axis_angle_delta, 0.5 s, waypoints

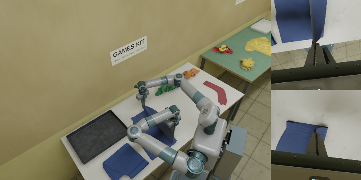R 700 -312 131, -1 -3 -100, -41 -91 4, 5. L 318 -91 212, -2 -4 -100, -41 -91 4, 4. Base. Camera 65 859 1625, 37 -61 -70, -88 -47 -6

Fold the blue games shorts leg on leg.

right position: 0.8 1.6 -1.6; rotation: -0.92 0.39 -0.07 3.7; gripper: 0.0
left position: 1.4 3.2 -3.3; rotation: -0.90 0.43 0.02 3.4; gripper: 0.5
base: 0.0 0.0 0.0
